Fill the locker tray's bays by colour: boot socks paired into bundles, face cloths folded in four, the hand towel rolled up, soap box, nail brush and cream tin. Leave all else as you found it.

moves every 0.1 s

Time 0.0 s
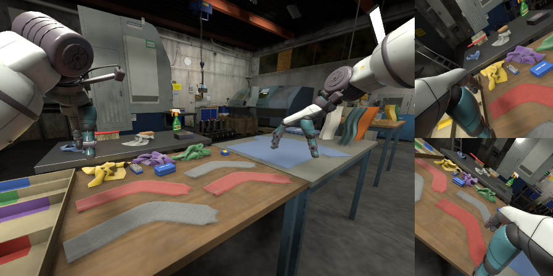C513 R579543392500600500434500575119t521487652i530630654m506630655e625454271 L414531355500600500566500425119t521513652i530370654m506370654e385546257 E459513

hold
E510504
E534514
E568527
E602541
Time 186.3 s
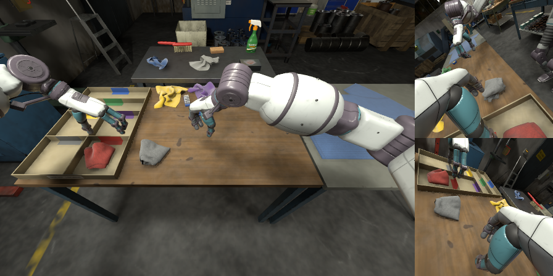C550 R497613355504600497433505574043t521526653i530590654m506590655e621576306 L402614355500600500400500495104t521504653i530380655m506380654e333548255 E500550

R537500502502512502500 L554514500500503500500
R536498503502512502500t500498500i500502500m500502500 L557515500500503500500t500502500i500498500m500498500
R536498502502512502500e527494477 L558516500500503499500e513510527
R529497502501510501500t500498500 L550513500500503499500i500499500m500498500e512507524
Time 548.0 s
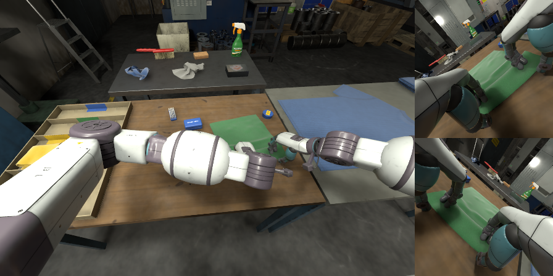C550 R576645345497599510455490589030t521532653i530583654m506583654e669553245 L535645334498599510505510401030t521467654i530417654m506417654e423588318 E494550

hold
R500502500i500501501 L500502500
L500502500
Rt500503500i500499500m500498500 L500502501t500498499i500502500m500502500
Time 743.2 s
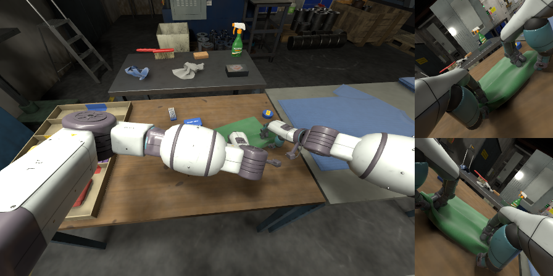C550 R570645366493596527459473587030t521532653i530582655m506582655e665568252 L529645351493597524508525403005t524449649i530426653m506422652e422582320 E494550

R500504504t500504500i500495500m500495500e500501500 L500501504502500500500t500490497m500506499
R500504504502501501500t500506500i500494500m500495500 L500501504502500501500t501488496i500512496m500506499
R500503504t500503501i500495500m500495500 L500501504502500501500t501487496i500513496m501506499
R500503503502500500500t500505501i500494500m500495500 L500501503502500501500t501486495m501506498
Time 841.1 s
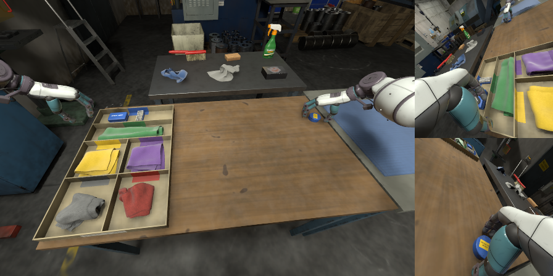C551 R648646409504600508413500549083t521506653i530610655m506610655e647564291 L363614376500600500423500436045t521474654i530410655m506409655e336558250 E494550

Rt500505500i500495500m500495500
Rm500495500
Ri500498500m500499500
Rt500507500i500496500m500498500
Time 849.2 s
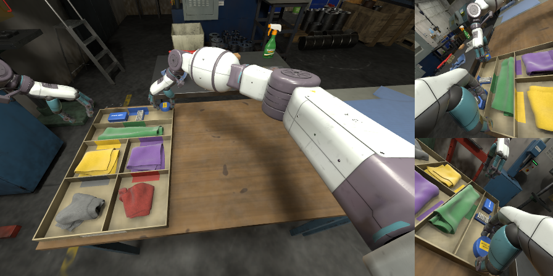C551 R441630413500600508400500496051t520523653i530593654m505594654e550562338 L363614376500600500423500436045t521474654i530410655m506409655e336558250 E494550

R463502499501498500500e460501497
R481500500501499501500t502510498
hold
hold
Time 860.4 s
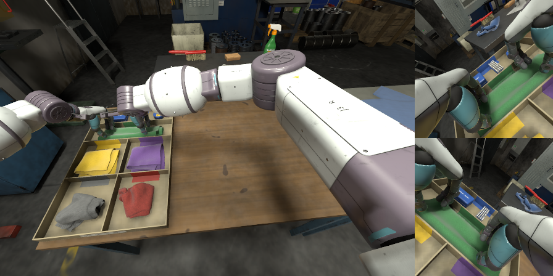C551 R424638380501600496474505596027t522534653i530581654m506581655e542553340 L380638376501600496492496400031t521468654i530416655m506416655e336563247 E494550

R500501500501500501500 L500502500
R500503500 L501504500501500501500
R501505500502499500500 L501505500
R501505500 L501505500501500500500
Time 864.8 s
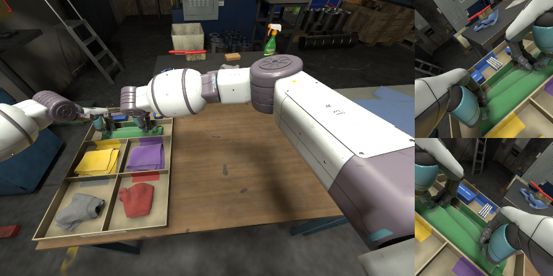C551 R424641381501600491474509596000t523554650i530570653m505571653e541555339 L380641377500600491492491401001t523452651i529430654m506431653e337564251 E494550

R500490499501500500500i499486495m501493498e501491501 L500489499
R500489500501500500500 L500488498501500500500
R500489500502500500500 L500488498501500500500
R500490501t502517493i500486495m501494498 L500489498502499500500
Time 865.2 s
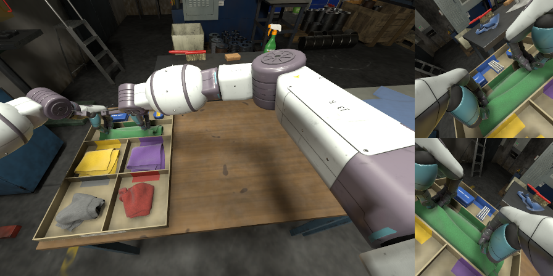C550 R424638381500600493473507596000t522558649i530568653m506567652e542552340 L380638377501600492492492401000t523452651i529430654m506432653e336563249 E494550

R500491501501500500500m500497499 L500490500
R500493501501500500500 L500492500501500500500
R500496500t502515493i499486494m500496498 L500495500
R500498500
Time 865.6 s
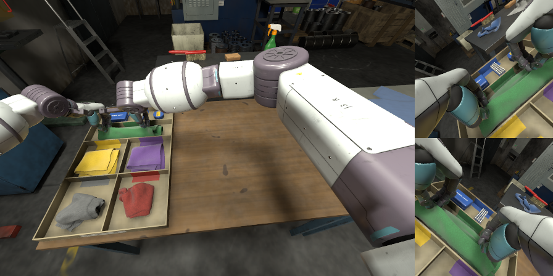C551 R424634381500600494474505596000t522559649i531567653m506564652e542551340 L380634377501600494492494400000t523452651i529430654m506432653e336562248 E494550

Ri498486494
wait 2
Rm500498499
hold
R500499500 L500499500
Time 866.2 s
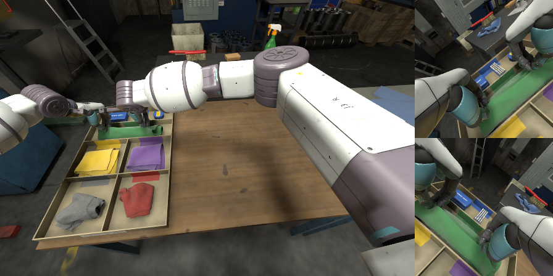C551 R424634381500600494474505596000t521559649i529568653m506564651e542551340 L380634377501600494492494400000t523452651i529430654m506432653e336562248 E494550

R500496501 L500496501
R499492502501500500500 L500493503501500500500
R499487503502500500500 L499488504502500500500
R499483503502500500500e501488501 L499484504502500500500
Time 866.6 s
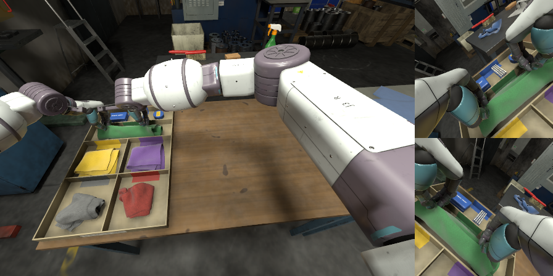C551 R423631382500600496474504596000t521559649i529568653m506564651e542549340 L380631378501600495492496400000t523452651i529430654m506432653e336561248 E494550

R500479504502500500500e501485501 L500481504502500500500
R500478503502500500500e501486501 L501480505502500501500
R500478502502500500500e502487501 L501480504502501501500
R500478501502500500500e502487501 L500479503502501500500
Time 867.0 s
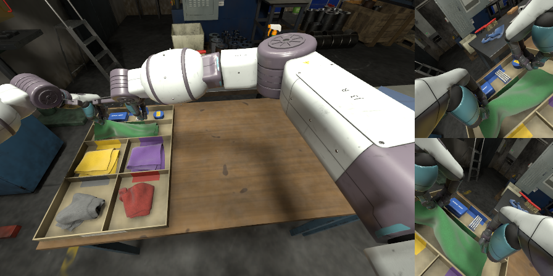C550 R423623383500600499474501596000t521559649i529568653m506563651e543544341 L380623380500600498492498400000t523452651i529430654m506432653e335559248 E494550

R500477502502500500500e503487501 L499476503502500500500
R500506500499500500500t500491504i500501501m500503503e499504500 L500506499499500500500
Rt500493504i500499501m500501503
Rm500501503
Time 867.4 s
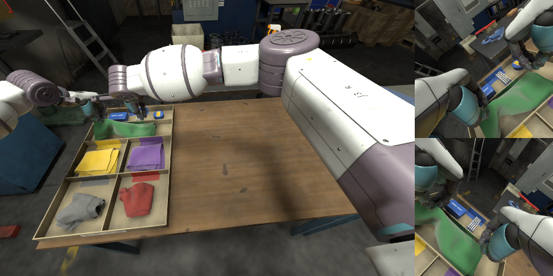C550 R424622383500600498474502596000t521553652i529569654m506565653e543544341 L380623379500600498492498400000t523452651i529430654m506432653e335559248 E494550

Ri500496500
Rt501505498i500496498m500498499
Rt502516494i500489496m500494497
Rt504526489i500483493m501491496
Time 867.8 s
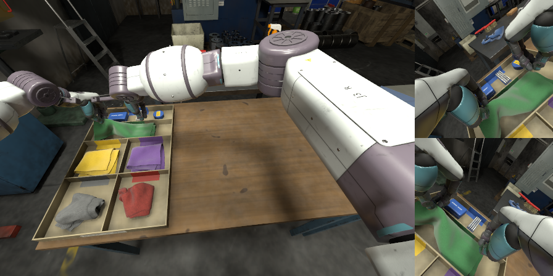C550 R423622383500600499474501596000t521553652i530566654m506563654e543543341 L380622380500600498491498400000t523452651i529430654m506432653e335559248 E494550

Rt504525489i499483493m501492496
hold
hold
hold
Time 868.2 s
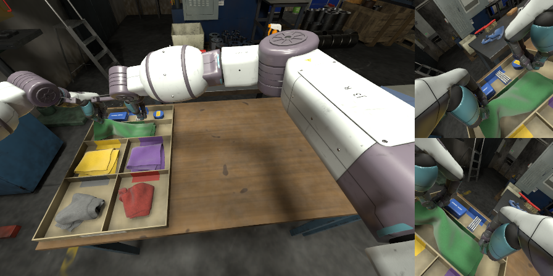C551 R424622383500600498474502596000t520555652i528566654m506562653e543543340 L380622379500600498491498400000t523452651i529430654m506432653e335559248 E494550

hold
R500502499501500500500 L499501500
R499505498t504519492i501486494m500495497 L497502500
R499509497t502506497i501495497m500502499 L495503500
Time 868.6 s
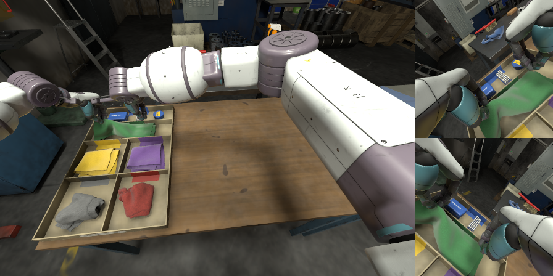C551 R423623383500600499474501596000t520555652i529566654m506562653e543544340 L380623379500600498491498400000t523452651i529430654m506432653e335559248 E494550

R498512497501500500500t501496501i501500500m500504501 L495503500
R498515498t501490502i500505501m500508502 L495503499
R497516498t501493502i500502501m500505502 L495504499
R496517499t501492501i500505500m500506500e493508498 L494504500
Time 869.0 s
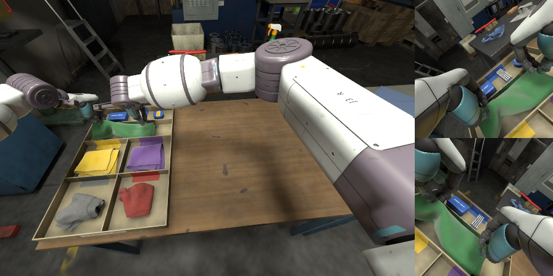C551 R422628382500600500474500596001t521548653i530569655m506569655e542547340 L377624379500600498491498400000t523452651i529430654m506432653e335559247 E494550

R494518499t500498500i500501500m500501500e491508498 L495505500
R494518499t500496500i500504500m500504500e491509498 L496504500
R495518498t500494500i500506500m500506500e493511499 L498505499
R497515499t500491500i500509500m500509500
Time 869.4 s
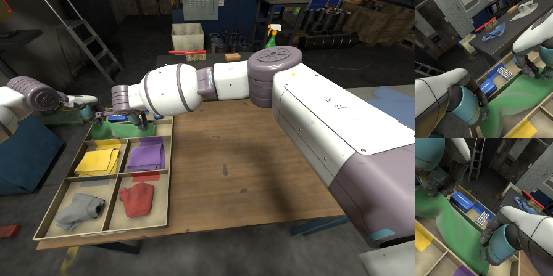C551 R420636381500600500473500596010t521543653i530573655m506574655e539551339 L376626379500600498492498400000t523452651i529430654m506432653e335560247 E494550

R500514500t500489500i500511500m500510500 L500500500
R500512500t500489500i500511500m500510500
R499510500i500507500m500507500
R499508500
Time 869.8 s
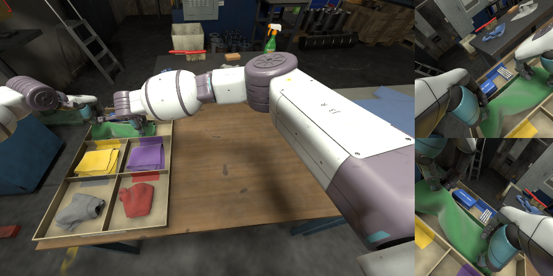C551 R420640381500600500473500596035t521530653i530586655m506586655e538554339 L376626379500600498491498400000t523452651i529430654m506432653e335560247 E494550

R500505500
R500503500
L500500500
hold
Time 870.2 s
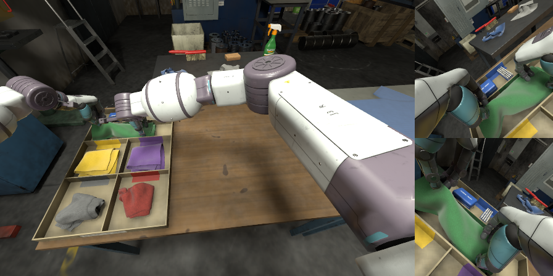C550 R420642381500600500474500596038t521529653i530587655m506587654e538555339 L376626379500600498491498400000t523452651i529430654m506432653e335560247 E494550

Rm500501500
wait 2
R500501500
R500502500m499501500
hold
R500502500i499501500
hold
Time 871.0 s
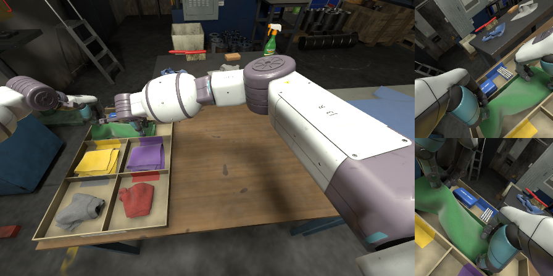C550 R420642381500600500473500596038t521529653i530587655m505587654e537556339 L376626379500600498491498400000t523452651i529430654m506432653e335560247 E494550

hold
R500502500i500501500
Rt500501500m501500500
Rt501507499i501496500m501498500
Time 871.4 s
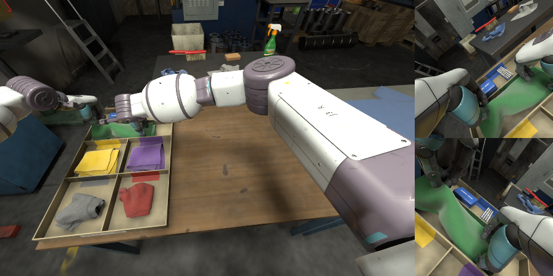C550 R420643381500600500473500596037t521530653i529587654m506587654e537556339 L376626379500600498491498400000t523452651i529430654m506432653e335560247 E494550

Rt501513497i500492498m501496499
R500502500t501517496i500489498m500494499
Rt501511497
Rt500503500i500497500
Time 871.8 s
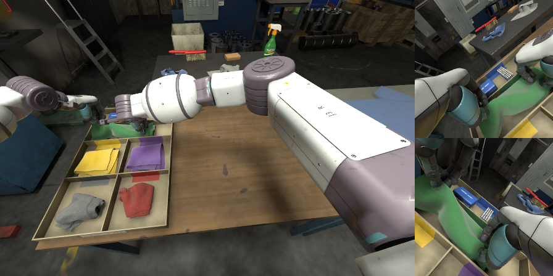C551 R420643381500600500474500596016t522544650i530578653m506582653e537556339 L376626379500600498491498400000t523452651i529430654m506432653e335560247 E494550

R500501500t500498501i500500501m500499500
R500502500t500497502
Rt500497501i500501500
Rt499497501i500501500m500499501
R500502500
Rt499498501i500502501
hold
R500502500t500497500m500501500
Rt500498500m500499500
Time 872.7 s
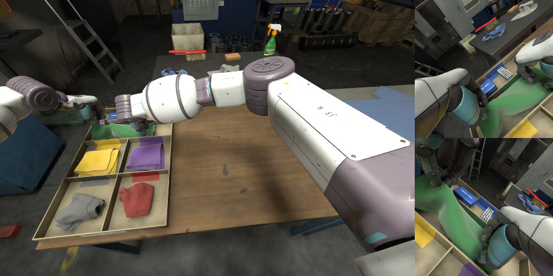C550 R420643381500600501473500596023t522537653i530579654m506582654e537556339 L376626379500600498491498400000t523452651i529430654m506432653e335560247 E494550

Rt500498501
Rt500501501i500499501m500497501
Rt500503500i500499500m500499500
R500503500t501514496i500492498m500495498
R500503500t502521493i500487496m500492497
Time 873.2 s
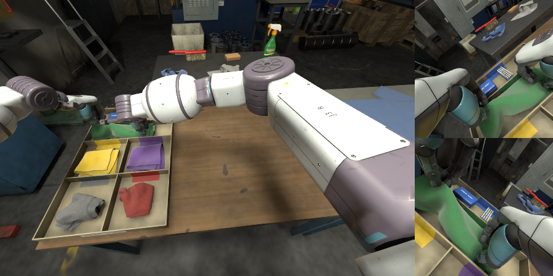C550 R420643381500600501473499596021t522538653i530578654m506580654e537556339 L376626379500600498491498400000t523452651i529430654m506432653e335560247 E494550

R500502500t502523492i500485495m500492497
Rt502519493m500493498
Rt502519493i500486495
Rt502519493i499485495m501493498
R500503500t502520493
Ri499484495m500493498
